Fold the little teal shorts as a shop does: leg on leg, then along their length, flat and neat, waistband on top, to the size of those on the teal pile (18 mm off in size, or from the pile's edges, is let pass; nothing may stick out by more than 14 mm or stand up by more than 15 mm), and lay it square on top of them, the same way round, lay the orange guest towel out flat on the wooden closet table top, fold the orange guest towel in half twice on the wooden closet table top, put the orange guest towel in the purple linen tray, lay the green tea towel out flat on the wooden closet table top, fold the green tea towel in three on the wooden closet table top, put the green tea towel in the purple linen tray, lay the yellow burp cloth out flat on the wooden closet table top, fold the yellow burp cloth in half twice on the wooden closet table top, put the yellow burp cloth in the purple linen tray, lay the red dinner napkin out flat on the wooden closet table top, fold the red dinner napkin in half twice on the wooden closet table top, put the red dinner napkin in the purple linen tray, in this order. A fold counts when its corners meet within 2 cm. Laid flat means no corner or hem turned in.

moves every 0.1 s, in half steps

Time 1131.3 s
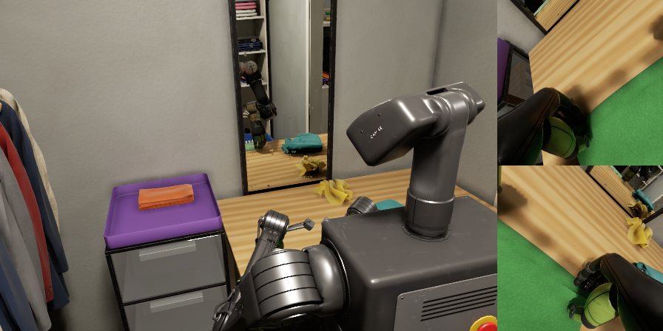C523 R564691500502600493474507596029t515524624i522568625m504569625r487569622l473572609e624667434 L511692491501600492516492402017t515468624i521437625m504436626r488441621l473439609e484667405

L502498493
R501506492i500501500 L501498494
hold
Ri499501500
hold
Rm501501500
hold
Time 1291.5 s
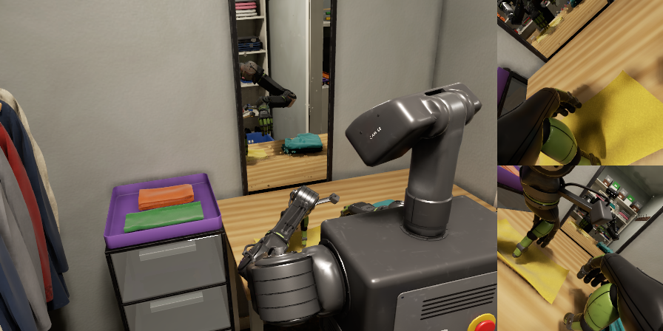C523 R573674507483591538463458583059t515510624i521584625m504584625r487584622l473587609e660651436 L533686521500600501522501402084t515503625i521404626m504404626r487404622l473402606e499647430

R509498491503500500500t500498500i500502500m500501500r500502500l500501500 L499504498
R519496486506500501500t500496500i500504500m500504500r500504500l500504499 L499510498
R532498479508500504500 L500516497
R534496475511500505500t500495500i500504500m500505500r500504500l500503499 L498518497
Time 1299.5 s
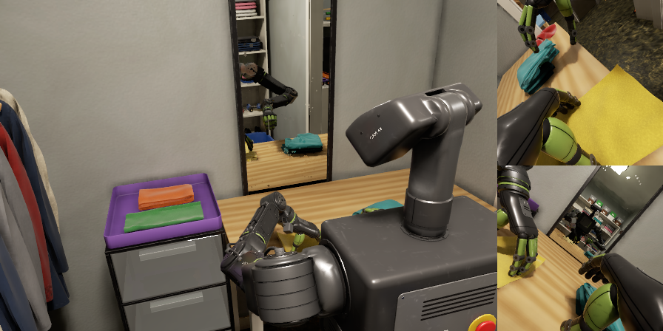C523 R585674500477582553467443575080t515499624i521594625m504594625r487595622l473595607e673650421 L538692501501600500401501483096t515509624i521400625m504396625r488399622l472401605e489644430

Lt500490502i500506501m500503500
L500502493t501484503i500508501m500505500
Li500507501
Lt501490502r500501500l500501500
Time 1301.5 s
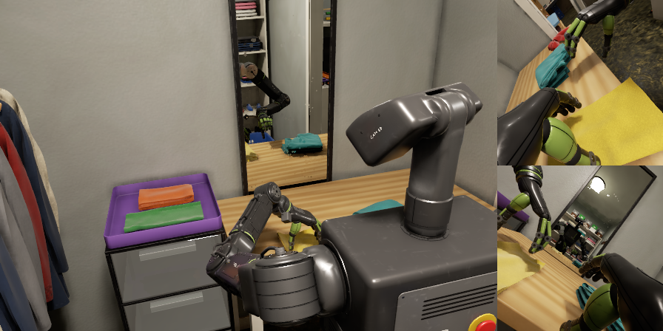C523 R583680489474568569476427564084t515497624i521596625m504596625r487597622l472597606e667664402 L535679500506600503405507471081t515500626i521405626m504404625r488403622l473403606e479644426

R447528455510506503500 L442478485505470486500t500487501i500505501m500503501r500504500l500503501
R444526454511506502500e442544458 L439480485503470488500t500499499i500503499m500504500r500504500l500503501
R444524457512506503500 L439482485505468489500t500500499i500502499m500505500r500505500l500503501
R445522466511504505500 L439484485506468488500i500500499m500504500l500502501
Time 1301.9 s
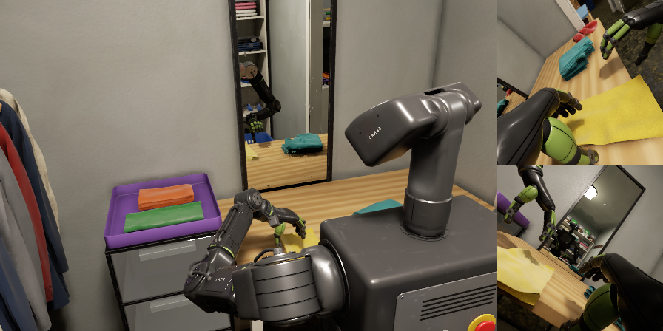C523 R571686480476562575481421559084t515497624i521596625m504596625r487597622l472597606e654674392 L522675497513599509415516450072t515495625i521409625m504408625r488408622l473407608e468648415

R447522472508504504500 L441488484506470488500t500499500i500501500m500501500r500503500l500503501
R451522474506504501500 L445492483509470489500t500490500i500507500m500503499
R455520476506506501500 L451492481513470491500t500497500i500505500m500503500r500502500l500502501
R459518481 L455492479513472491500t500491500i500505500m500504500e463512436
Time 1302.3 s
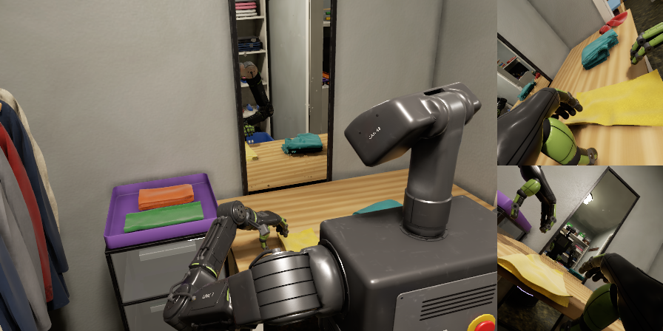C523 R560691475478557579485418555084t515497624i521596625m504596625r487597622l472597606e643679387 L510673494519596520430527434063t515490625i521413625m504412625r488411622l473410609e459652402

R460518482503504500500 L456492477513472491500t500501500i500501500m500500501r500502500l500502501
R459518485504506502500 L456492477513470491500t500502500m500501500
R458518486504506502500 L457494475512470489500t500503500i500501500m500502500r500502500l500502500
R460518490503504500500 L456496473512472489500
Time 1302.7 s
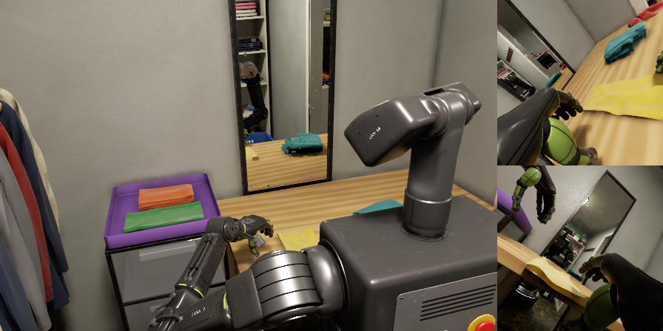C523 R551695471481555581488416553084t515497624i521596625m504596625r487597622l472597606e633682386 L500672490520592533449539423062t515491625i521415625m504414625r488413622l473412610e453655388

R463518490503504500500 L458500473511474492500m500501500r500502500l500501500
R470512492503504500500 L469500478510478493500t500495500i500503500m500501500
R478506497503502500500 L481500484506484495500t500501500i500501500
R490502500 L491500491t500496500i500503500m500502500
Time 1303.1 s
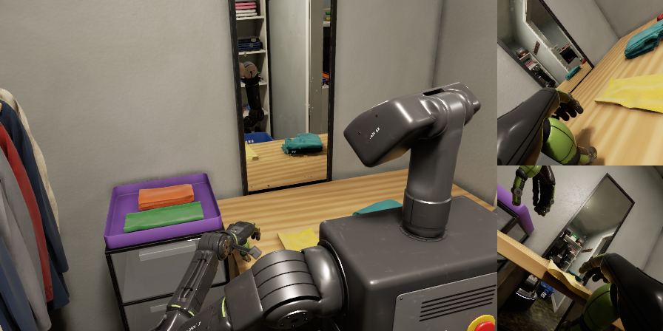C523 R544698470483553583489415552084t515497624i521596625m504596625r487597622l472597606e625683387 L493672486519588543464547419058t515489625i521417625m504415625r488415622l473413609e451657377

Lt500502500i500499500m500501500
L503498500500498500500
Lm500499500
L502498499
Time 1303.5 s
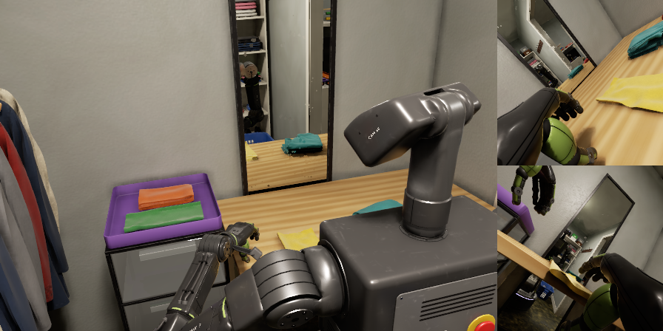C523 R544698470483553583489415552084t515497624i521596625m504596625r487597622l472597606e625683387 L493672485519588543466547419060t515491625i521416625m504416625r488415622l473413610e451657376

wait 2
R504500499
hold
R504500499
hold
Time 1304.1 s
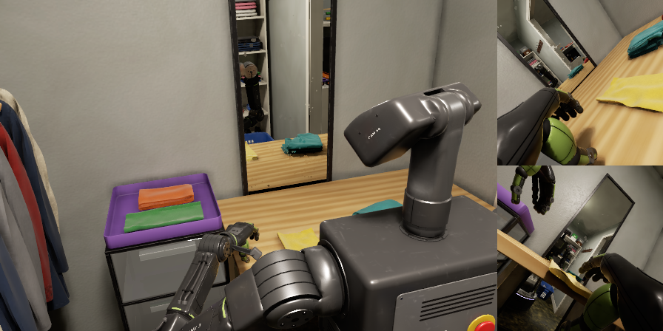C523 R544698470483553583489415552084t515497624i521596625m504596625r487597622l472597606e625683387 L492672485519588543466547419060t515491625i521416625m504416625r488415622l473413610e451657376

hold
Rt500502500i500498500m500499500r500499500l500499500
R501498502t500505501i500497501r500498500l500498501
Rt500510501i500495501m500497500r500493500l500495502
R501498504t500505500i500495500m500495500r500495500l500495502
R499496506t500503499i500491499m500489500r500495500l500494502
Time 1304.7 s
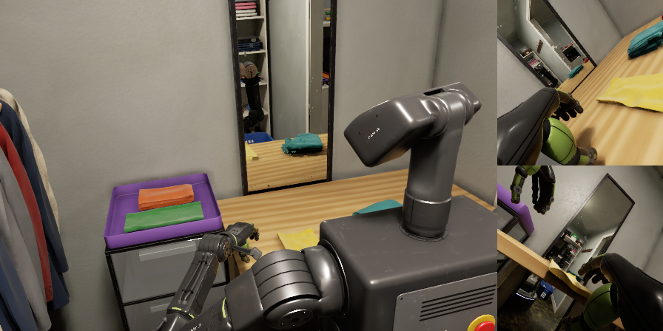C523 R544698471483553583489415552072t515505625i521591626m504593625r487591622l472593608e625683387 L492672485519588543466547419060t515491625i521416625m504416625r488415622l473413610e451657376

R499496506t500502499i500497499m500495500r500495500l500494501
R499496506t500504500i500495500m500491500r500490500l500492501
R499496506t500506500i500494500m500495500r500495500l500494500
R501494504t500511500i500489500m500490500r500491500l500495500
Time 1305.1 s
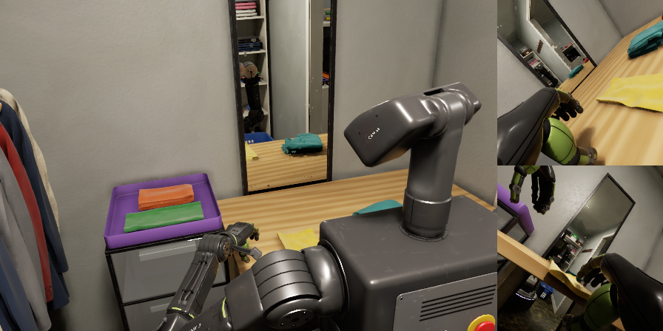C523 R543698472482553583489415552060t515509624i521584625m504583625r487583622l472584609e624683388 L492672485519588543466547419060t515491625i521416625m504416625r488415622l473413610e451657376

R501494504t500504500i500498500m501500500r500495500l500497500
R501494504t501509500i500496500m500498500r500494500l500495500
R500494503t500508500i500495500m500495500r500495500l500494500
R500492503t500511500i500489500m500489500r500489500l500490500
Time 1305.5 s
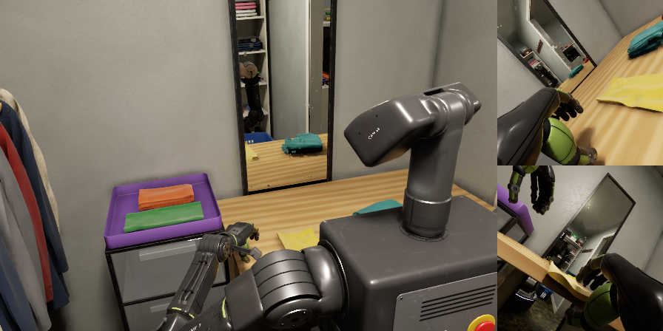C523 R543697473483553583489415552044t515519624i521577625m504579625r487576622l472578609e624683388 L493672485519588543466547419060t515491625i521416625m504416625r488415622l473413610e451657376

R501490504t500509500i500489500m500488500r500495500l500495500
R501488504t500501500i500499500m500499500r500496500l500496500
R501488502t500507498i500497499m500499499r500496500l500495500
R503490500t500508500i500495500m500490500r500490500l500489500
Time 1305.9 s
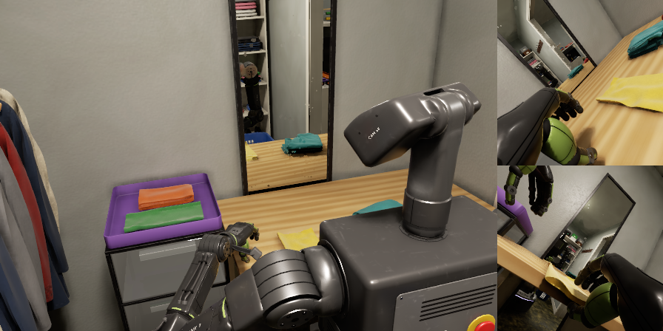C523 R543695474483553583489415552029t515526624i521569625m504571625r487569622l472571609e624683389 L492672485519588543466547419060t515491625i521416625m504416625r488415622l473413610e451657376

R502492499t500499500i500498500m500498500r500496500l500496500
R503490498t500502500i500498500m500499500r500498500l500498500
R503490498t500502500i500496500m500495500r500494500l500495500
R503490498t500503500i500496500m500495500r500494500l500495500
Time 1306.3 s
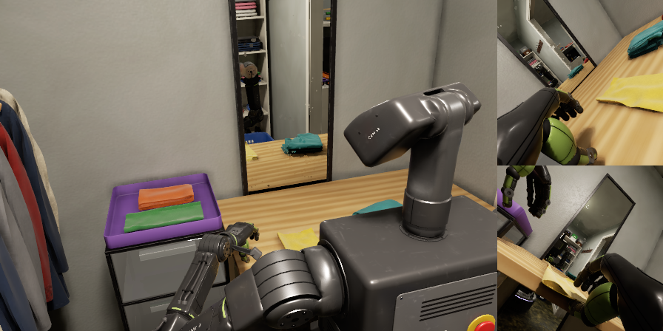C523 R543693474483553583489415552020t515530624i521565625m504566625r487562622l472564609e624683388 L492672485519588543466547419060t515491625i521416625m504416625r488415622l473413610e451657376

Rt500502501i500496501m500495500r500494500l500494500
Rt500503500i500496500m500495500
Ri500495500m500495500
Rt500505500i500494500m500495500r500494500l500494500
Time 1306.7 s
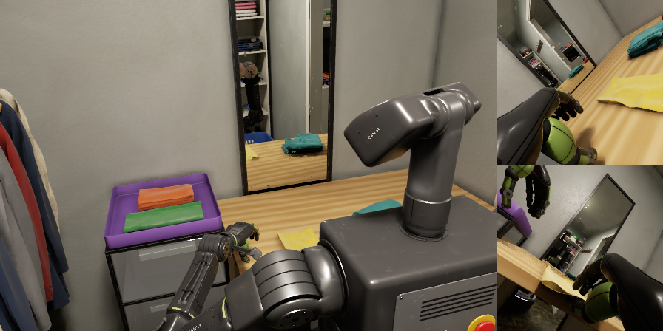C523 R543692474483553583489415552010t515533624i521559625m504558625r487557622l472558609e624683388 L492672485519588543466547419060t515491625i521416625m504416625r488415622l473413610e451657376

R503496500i500495500m500495500
Rt500504500i500494500m500495500r500494499l501494500
Rt500505500i500494500m500495500r500494499l501495500
Ri500494499m500494500
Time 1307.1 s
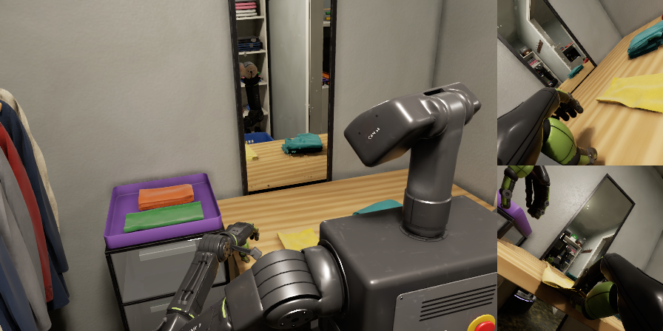C523 R543692474483553583489415552000t516538624i521553626m504552626r487549622l472551610e624683388 L492672485519588543466547419060t515491625i521416625m504416625r488415622l473413610e451657376

R502496499t499505500i500494498m500494500
R502492499t500507499
R501488502t500506498i499496499m500497498
R501480504t501514495i499493497m501495497
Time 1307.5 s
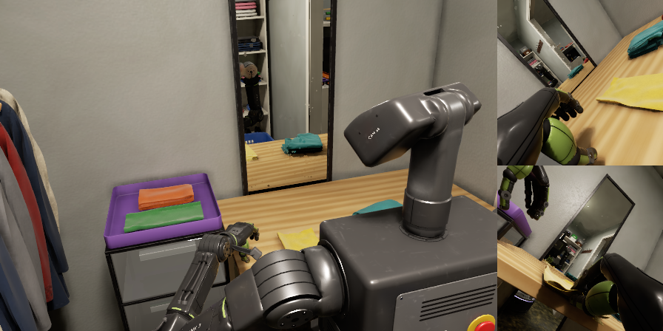C523 R543691474483553583489415552000t515538625i522552626m503549626r487547621l473549609e624683388 L493672485519588543466547419060t515491625i521416625m504416625r488415622l473413610e451657376

R502472506t502519493i498489496m501494497
R502470506t502521492i499488495m501494497
R501474504
R501482502
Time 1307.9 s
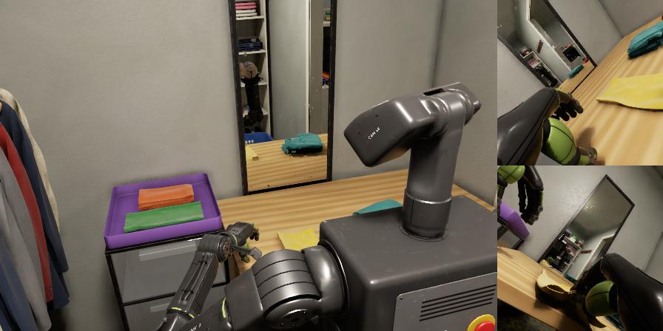C523 R543686475483553583489415552000t515539625i522550626m504549626r487547621l473549609e623683388 L492672485519588543466547419060t515491625i521416625m504416625r488415622l473413610e451657376

hold
hold
hold
hold
R501490502497500500500e501500509
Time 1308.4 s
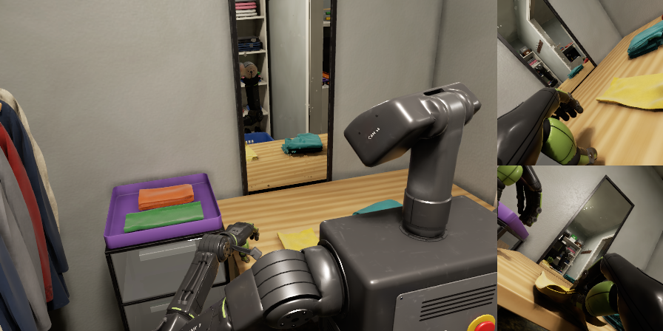C523 R543685475483553583489415552000t515539625i523550626m504549626r487547621l473549609e623683388 L492672485519588543466547419060t515491625i521416625m504416625r488415622l473413610e451657376

R501482504493500500500e502500516
R500474507489502498500e497500520
R499470513486502498500e489502518
R497466517486502498500e484500526
